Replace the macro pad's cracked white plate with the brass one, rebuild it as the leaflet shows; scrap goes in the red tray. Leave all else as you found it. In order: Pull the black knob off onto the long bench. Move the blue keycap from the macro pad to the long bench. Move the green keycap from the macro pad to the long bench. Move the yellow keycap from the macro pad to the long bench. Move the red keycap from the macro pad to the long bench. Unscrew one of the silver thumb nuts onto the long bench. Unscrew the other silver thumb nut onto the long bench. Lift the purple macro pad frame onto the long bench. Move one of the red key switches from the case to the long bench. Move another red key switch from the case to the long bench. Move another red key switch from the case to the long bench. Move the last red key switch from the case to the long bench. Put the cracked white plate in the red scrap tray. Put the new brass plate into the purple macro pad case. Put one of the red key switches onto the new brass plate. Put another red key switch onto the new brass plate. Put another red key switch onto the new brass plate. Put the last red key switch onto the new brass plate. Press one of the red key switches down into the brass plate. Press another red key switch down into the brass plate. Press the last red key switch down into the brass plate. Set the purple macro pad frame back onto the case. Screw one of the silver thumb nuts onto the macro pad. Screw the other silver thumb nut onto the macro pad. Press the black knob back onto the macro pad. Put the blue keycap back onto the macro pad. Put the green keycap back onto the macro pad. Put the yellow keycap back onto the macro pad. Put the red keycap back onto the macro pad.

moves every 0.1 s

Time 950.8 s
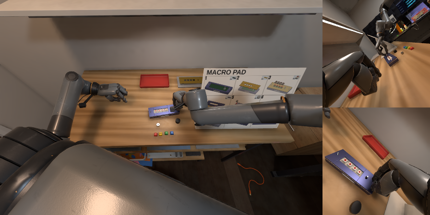C556 R522639351499600507469494595008t518535623i525561625m506557625r486542557e598549284 L452633354549587507414550492000t523456581i523453624m506456575r487459567e409610267 E522556

Ri500501499m500502499
Rt500497500i500502500m500503500
Ri500502500m500503500
Rt500499500i500502500
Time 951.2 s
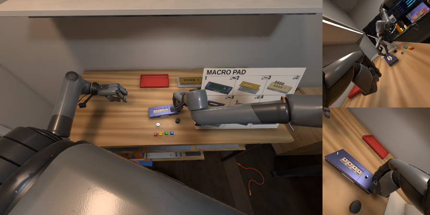C556 R523639351499600506469494595013t517532623i525563625m506560624r486542557e598549284 L452633354549587507414550492000t523456581i523453624m506456575r487459567e409610267 E522556

R500500500
Ri500501499
R499500500500501500500
R499500500500507500500m500502500r500499502
R499500500500515500500t500499500r500499505
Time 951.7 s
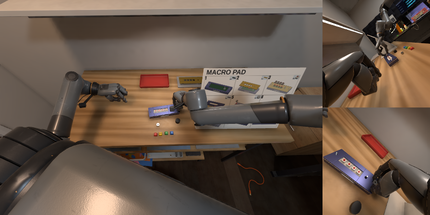C556 R523639351499600506473494596015t517532623i525564624m506561624r487542557e598550285 L452633354549587507414550492000t523456581i523453624m506456575r487459567e409610267 E522556

R499500499500523500500m500502500r500498506
R499499500500530500500t499498500r500499506e487511508
R499500500500533500500m500501500r500499505e481511511
R499500501500534499500e478512511
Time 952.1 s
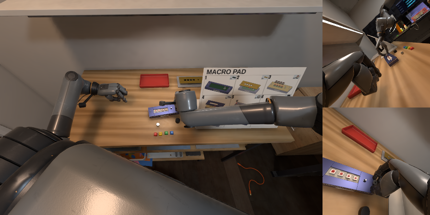C556 R523639351501600506513494599017t517530623i525564624m506563624r487540564e593555288 L452632354549587507414550492000t523456581i523453624m506456575r487459567e409610267 E522556

R499500501500534499500r500500502e476514511
R499500500500534499500r500500501e476515510
R499500500500534500500r500500501e475515509
R499499501500533500500e475514507
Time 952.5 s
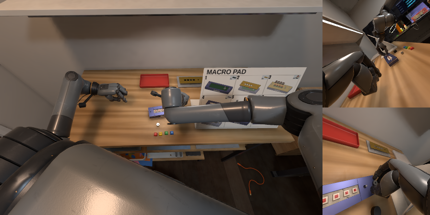C556 R523639350504600505554494584018t516530623i525564624m506564624r487540566e583561292 L452632354549587507414550492000t523456581i523453624m506456575r487459567e409610267 E522556

R500500500500527499500e478512505
R500500500500519499500e484508504
R500500500500510499500
hold
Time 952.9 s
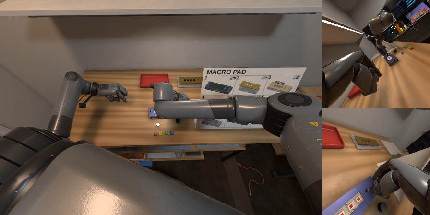C556 R523639350506600503580494559018t516530623i525564624m506564624r487540567e576565293 L452632354549587507414550492000t523456581i523453624m506456575r487459567e409610267 E522556

hold
R500499500500500500500
Rt500502500i500499500m500497500
R500500500t500504500i500497500m500495500
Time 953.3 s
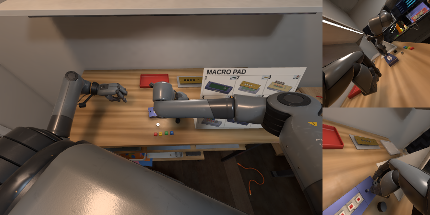C556 R523638350506600503581493559016t516531623i525564624m506563624r487540567e576565293 L452632354549587507414550492000t523456581i523453624m506456575r487459567e409610267 E522556

hold
Rt500504500i500497500m500495500
Rt500499500i500497500m500495500
Ri500497501m500499500
R501500500500499500500i500497500m500501499
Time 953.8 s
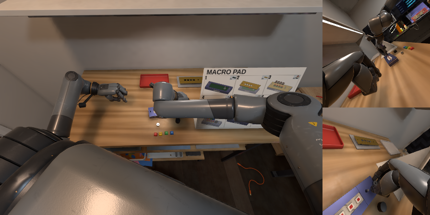C556 R523639350506600503581493559011t516532623i525560625m506558625r487540567e576565293 L452632354549587507414550492000t523456581i523453624m506456575r487459567e409610267 E522556

R500500500500494500500i500496500
R500500499500488500500t500501500i500499500m500498500
R500500499500481500500t501505499i500497499m500496499r500500499
R500500499500475500500t501506499r500500497
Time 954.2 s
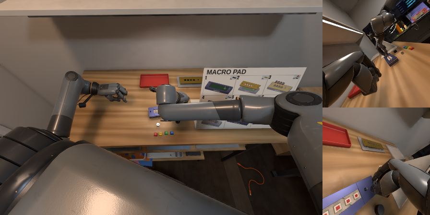C556 R523639350505600504566493575009t517532623i525559625m506557624r487540566e580563292 L452632354549587507414550492000t523456581i523453624m506456575r487459567e409610267 E522556

R500500499500472501500e521486494
R500500499500472501500t500505499i500496499r500500497e521485493
R500500498500472500500t500505498m500497499r500500497e520487492
R500500499500472500500t499506498i500495498r500500497e519488492
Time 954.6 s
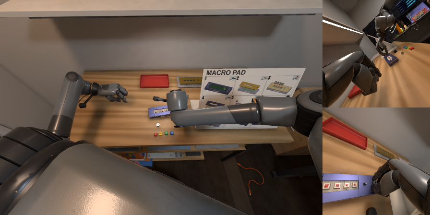C556 R523640351503600506530493595007t518534623i525559625m506557624r487540562e588558290 L452633354549587507414550492000t523456581i523453624m506456575r487459567e409610267 E522556

R501500499500472500500t499506498i500494498m500496499r500500497e519488491
R501499499500472501500t499507498r500500497e518489491
R501499499500472501500e516489491
R501500499500473500500r500501498
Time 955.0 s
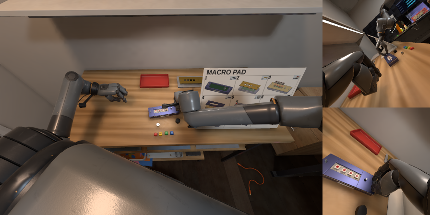C556 R522639351501600507494493600007t517534623i525559625m506556624r487540559e596553286 L452633354549587507414550492000t523456581i523453624m506456575r487459567e409610267 E522556

R501500500500478500500r500501498
R501499500500484501500t500505499i500495499m500497499r500501499
R501499500499492501500t500502500i500499500m500499500r500499500
Rt500499500i500501500m500501500r500499501
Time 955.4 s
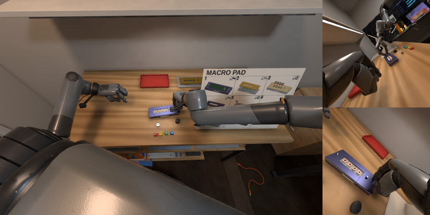C556 R522639351499600506469494595008t517534623i525559625m506556625r487541558e598550284 L452633354549587507414550492000t523456581i523453624m506456575r487459567e409610267 E522556

R501500500500500500500t500499500i500501500m500502500
Rt500498500i500502500m500502500
Rt500497500i500502500m500503500
Ri500503500m500503500
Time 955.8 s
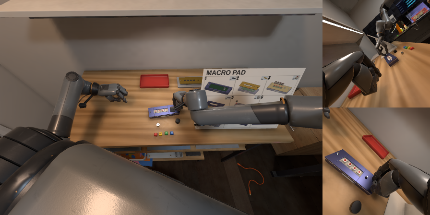C556 R522639351499600506469494595013t517531623i525562625m506559625r487540558e599550284 L452633354549587507414550492000t523456581i523453624m506456575r487459567e409610267 E522556

Rt500499500
Rt500501500m500502500r500500501
Rt499500500m500503500r500500504
R500500500500501500500t500499500m500503500r500500506
R500500500500507500500r500500506
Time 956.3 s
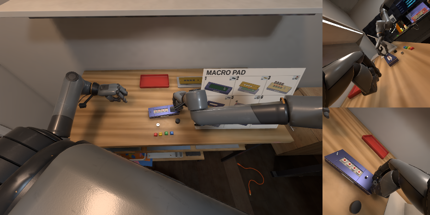C556 R522639351499600506470494595015t517531623i525564625m506562625r487540561e599550284 L452633354549587507414550492000t523456581i523453624m506456575r487459567e409610267 E522556

R499500500500514500500r500500504
R499500500500523500500e490507507
R499500500500530500500r500500501
R499500500500533500500r500500501
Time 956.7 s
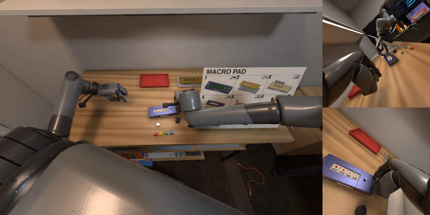C556 R523638351500600506495494600017t517530623i525564625m506564625r487540566e595553286 L452632354549587507414550492000t523456581i523453624m506456575r487459567e409610267 E522556

R499500500500534499500
R499500500500534499500e475513511
R499500500500534499500e474512511
R499500501500534499500e474514509
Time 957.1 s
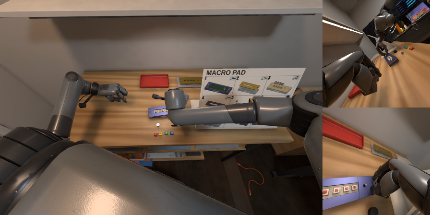C556 R523639351503600505543494590017t517530623i525564625m506564625r487540567e586560291 L452633354549587507414550492000t523456581i523453624m506456575r487459567e409610267 E522556

R499501501500533500500e475516507
R500500501500527500500e479511505
R500500500500519499500
R500499500500510499500
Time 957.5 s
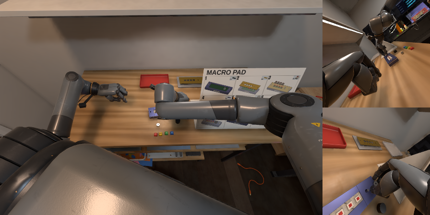C556 R523639350505600503579494561017t517530623i525564625m506564625r487540567e577565293 L452633354549587507414550492000t523456581i523453624m506456575r487459567e409610267 E522556

R500500500
hold
R500500500500500500500
hold
R500500498
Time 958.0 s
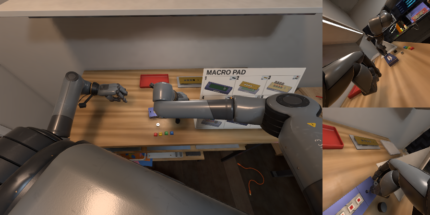C556 R523639350506600503581493559017t517530623i525564625m506564625r487540567e576565293 L452633354549587507414550492000t523456581i523453624m506456575r487459567e409610267 E522556

Rt500501501i500496500m500497500
R500500498t500504501i499493500m500495500
Rt500504500m500495500
R500500500t500506500i500495500m500495500
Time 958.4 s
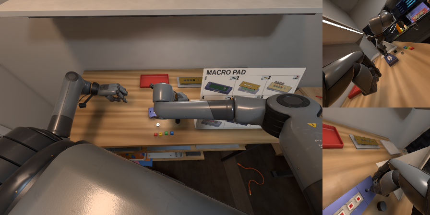C556 R523639350506600503581493559011t517532624i525560626m506560625r487540567e576566293 L452633354549587507414550492000t523456581i523453624m506456575r487459567e409610267 E522556

R500500500500499500500t500502500i500498499m500495500
R500500499500495500500m500494500
R500500499500490500500t500505498i499494498m500498499
R500500499500483500500t500509497i499491498m500498498r500500498
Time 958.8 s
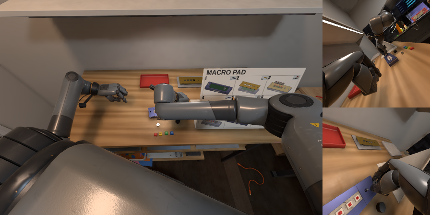C556 R523639350506600504576493564009t517533624i525560625m506556626r487540567e578565292 L452633354549587507414550492000t523456581i523453624m506456575r487459567e409610267 E522556

R500500499500478500500r500500497
R500500499500476500500e517488496
R500500499499476500500t501509497m500497498r500500497e517487496
R500500499499476501500t502510497i499491497m500496498r500500497e518488494
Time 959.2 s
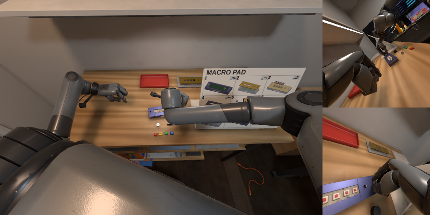C556 R523639350505600505554493584008t516534624i525559626m506557625r487540564e585560291 L452633354549587507414550492000t523456581i523453624m506456575r487459567e409610267 E522556

R500500498500476501500t502511497e518489493
R500500498500476500500i499490497r500500497
R500500499500476500500i499491497
R501500499500476500500r500501497
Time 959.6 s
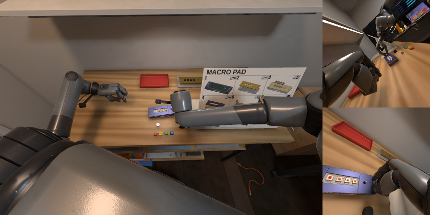C556 R523639350502600506517493598007t517534624i524559626m506557624r487540560e592556288 L452632354549587507414550492000t523456581i523453624m506456575r487459567e409610267 E522556

R501500499500476501500e515489492
R501500499500476501500
R501500499499477500500r500501498
R501500499499481500500
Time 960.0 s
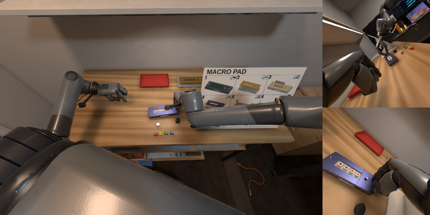C556 R522638350500600507486493599007t517534624i525559626m506557624r487541558e597551285 L452632354549587507414550492000t523456581i523453624m506456575r487459567e409610267 E522556

R501500499500487500500t501508498i499493498m500497499r500501499
R501500499500493500500t500503499i500498499m500499499r500500501
Rt500499500i500501500m500501500r500499501
Rt500498500i500501500m500501500r500499501
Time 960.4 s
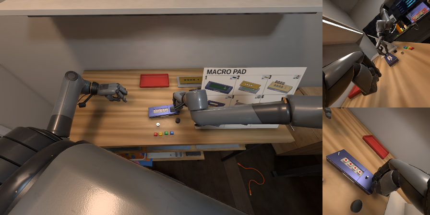C556 R522638350499600506469494595009t517534624i525560626m506558624r487542557e599550284 L452632354549587507414550492000t523456581i523453624m506456575r487459567e409610267 E522556

Rt500498500i500501500m500502500
Rt500497500i500502500m500502500
Rt500496500i501506499m500505500r500500502
Rt500498500i501506499m500506500r500499505
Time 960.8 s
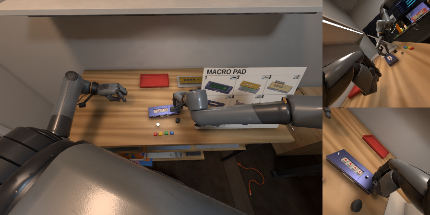C556 R522638350499600506469494595016t516530624i525564625m506562625r487541559e599550284 L452632354549587507414550492000t523456581i523453624m506456575r487459567e409610267 E522556

Ri500505499r500499506
Ri500500499m500501500r500499506
R500500501500501500500i500498500r500500504
R500500501500507500500r500500503
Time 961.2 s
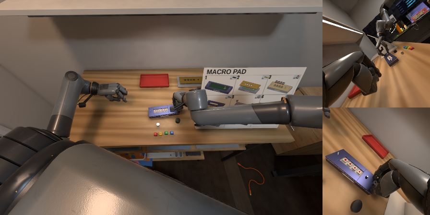C556 R522638350499600506471494596018t516530624i525565625m506564624r487540565e599550284 L452632354549587507414550492000t523456581i523453624m506456575r487459567e409610267 E522556

R500500500500514500500e494505504
R499500500500523500500i500499500e490508506
R499500500500530500500e485512509
R499500500500533500500e482514510
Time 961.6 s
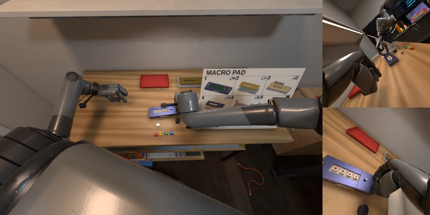C556 R523639350501600506507494600018t516530624i525564625m506564624r487540567e595554286 L452633354549587507414550492000t523456581i523453624m506456575r487459567e409610267 E522556

R499500501501534500500e479514511
R499500501500534499500e476514511
R499500500500534499500e475515510
R499500501500534499500e474515509
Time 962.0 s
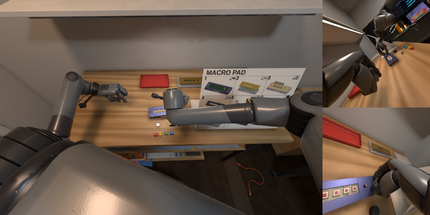C556 R523639350503600505549494587018t516530624i525564625m506564624r487540567e586560290 L452633354549587507414550492000t523456581i523453624m506456575r487459567e409610267 E522556

R500500501500533500500e474515508
R499500500500527500500
R499500500500520499500
R500500500500510499500
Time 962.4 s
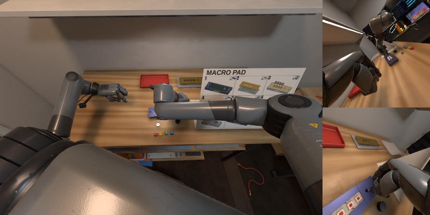C556 R523639349505600503579494561018t516530624i525564625m506564624r487540567e577566293 L452633354549587507414550492000t523456581i523453624m506456575r487459567e409610267 E522556

R500500500500503500500
hold
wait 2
R501499499t500503500i500496500m500497500
Rt500505500i499494500m500495500
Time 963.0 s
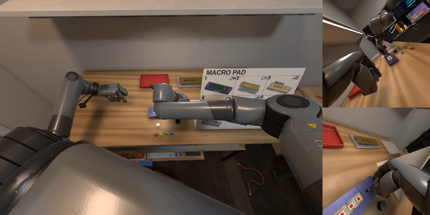C556 R523639349505600503581494559017t516530624i525564625m506563625r487540567e577566293 L452633354549587507414550492000t523456581i523453624m506456575r487459567e409610267 E522556

Rt500505500m500495500
Rt500505500i499494500m500495500
R500500500500499500500t501500500i500499500m500495500
R500500499500494500500i500499499m500495500
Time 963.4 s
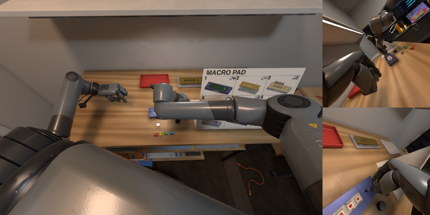C556 R523639349505600503580494559009t516533624i525559626m506558625r487540567e577566293 L452633354549587507414550492000t523456581i523453624m506456575r487459567e409610267 E522556

R500500499500488500500t501505498i500495498m500499499
R500500499500481500500t501510497i499493498m500499498r500501498
R500500499500475500500t500511497m500499498r500500497e518487496
R500500499500472500500t500509498m500498499e520485495
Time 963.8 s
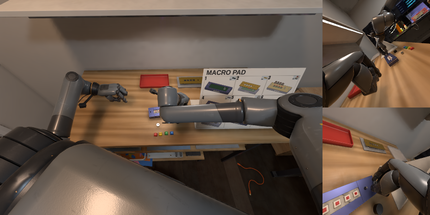C556 R523639349505600505562493578007t517534623i525559625m506557624r487541565e583563291 L452633354549587507414550492000t523456581i523453624m506456575r487459567e409610267 E522556

R501500499500472500500t500510498i499493498m500497499r500500497e521486494
R501500499500472500500t500510497r500500497e521488492
R501500499500472500500t500511496i499491497m500496498e520488491
R502500499500472500500r500500497e520488490
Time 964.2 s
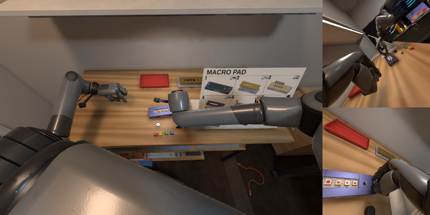C556 R523639350503600506525493597006t517535624i525559625m506557624r487540561e591557288 L452632354549587507414550492000t523456581i523453624m506456575r487459567e409610267 E522556

R502500499500472501500t500511497e519488490
R502500499499472501500r500500497
R502500499499473500500
R502500499500478500500
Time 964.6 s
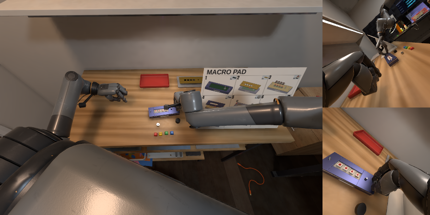C556 R522638350500600506489494599006t516535624i525559625m506557624r487540559e597551285 L452632354549587507414550492000t523456581i523453624m506456575r487459567e409610267 E522556

R502500500500484500500t501508498i499493498m500497499r500501499
R502500500500491500500t500503499i500498499m500499499r500501500
Rt500499500i500501500m500501500r500500501
Rt500499500i500501500
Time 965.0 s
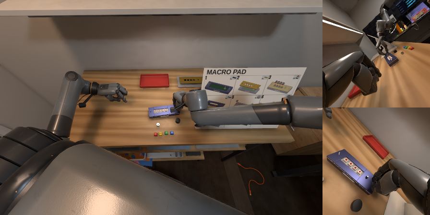C556 R522638350499600507469494595007t517535624i525560626m506557624r487541558e599550284 L452632354549587507414550492000t523456581i523453624m506456575r487459567e409610267 E522556

Rt500498500i500501500m500502500
Rt500497500i500502500m500503500
Rt500495500i501505499m500506500r500500501
Rt500496500m500504500r500500504
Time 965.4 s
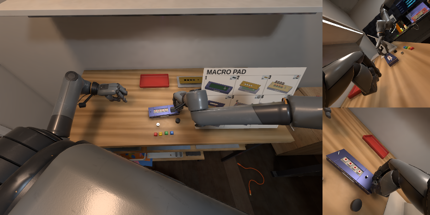C556 R523639350499600506469494595016t517531624i525564625m506562624r487540559e599550284 L452632354549587507414550492000t523456581i523453624m506456575r487459567e409610267 E522556

Rt500498500r500500506
Ri500500499r500500506
R500500500500501500500i500499500
R499500500500507500500r500500502e497501502
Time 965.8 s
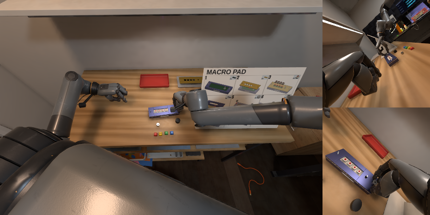C556 R523639350499600506471494595018t516529624i525565624m506563624r487540566e599550284 L452632354549587507414550492000t523456581i523453624m506456575r487459567e409610267 E522556

R499500500500514501500r500500501e494504504
R498500500500523500500i500499500e490510506
R498500500500530500500e485514509
R499500500500534500500e481514511
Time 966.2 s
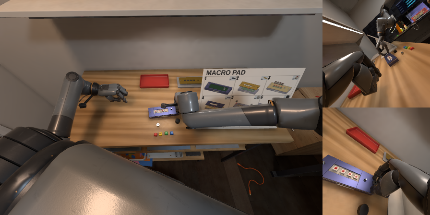C556 R523639350501600506507494600018t516529624i525564625m506563624r487540566e595554286 L452633354549587507414550492000t523456581i523453624m506456575r487459567e409610267 E522556

R499500501500534500500e479514511
R499500501500534499500e477514511
R500500500500534499500e475515510
R500500500500534499500e475515509
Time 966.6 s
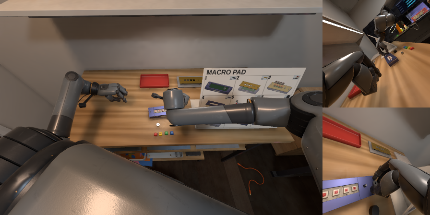C556 R523639350504600505554494584018t516529624i525564625m506563624r487540566e586560290 L452633354549587507414550492000t523456581i523453624m506456575r487459567e409610267 E522556

R499500500500533500500e475514508
R499500500500527500500
R499500500500519499500
R500500500500510499500
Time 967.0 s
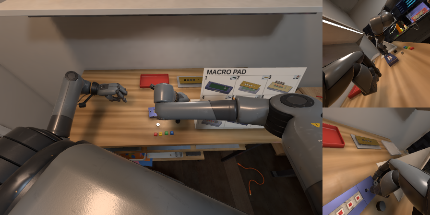C556 R523639349506600503580494560018t516530624i525564625m506563624r487540566e578565292 L452632354549587507414550492000t523456581i523453624m506456575r487459567e409610267 E522556

R500500500
hold
R500500500500500500500
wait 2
R500500499t500504500i500497500m500498500
Rt500506500i500495500m500496500
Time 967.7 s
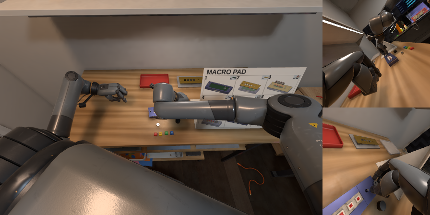C556 R523639349506600503581493559018t516530624i525564625m506563624r487540566e577565293 L452632354549587507414550492000t523456581i523453624m506456575r487459567e409610267 E522556

hold
Rt500506500i500495500m500496500
R500500500500499500500t500501500i500499500m500496501
R500500500500495500500m500496500
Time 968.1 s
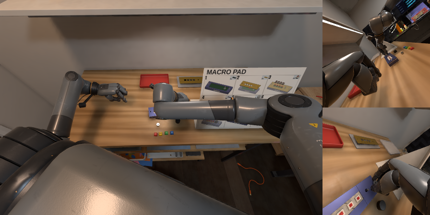C556 R523639349506600503580493559010t516534625i525560625m506559625r487540566e577565293 L452632354549587507414550492000t523456581i523453624m506456575r487459567e409610267 E522556

R501501500500490500500t501506498i500497499m500499499
R501501499500483500500t501510497i500494498m500499498r500500498
R500500499500478500500i500495499r500500497
R501500500500477500500i500494498m500498499e517487496
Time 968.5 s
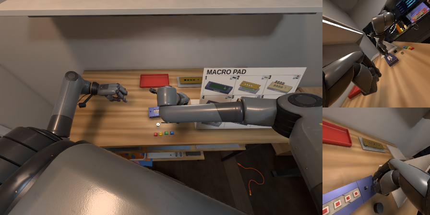C556 R523639349505600505565493576008t517535624i525560625m506558624r487540565e582563291 L452632354549587507414550492000t523456581i523453624m506456575r487459567e409610267 E522556

R501500500500476500500t501510497r500500497e517486495
R501500500500476500500t501511497i499493498m500497499r500500497e517488494
R501500499500476500500t501512497e517489493
R501500499500476500500i499493498m500497499r500500497
